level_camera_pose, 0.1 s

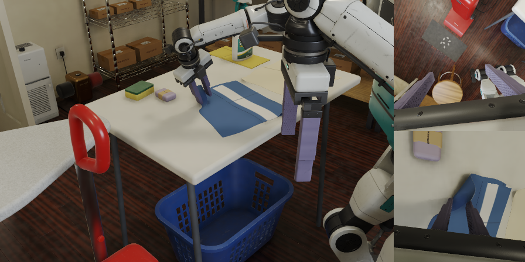R 3 661 1334, 23 91 35, 72 -40 57, 33. L 154 405 605, 0 100 0, 2 0 100, 128. Camera 687, -2 51 86, 100 3 0
R501665583523591535572460557033 L539601401500600500502500600128

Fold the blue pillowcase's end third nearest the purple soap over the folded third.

R501666584516594530574468559033
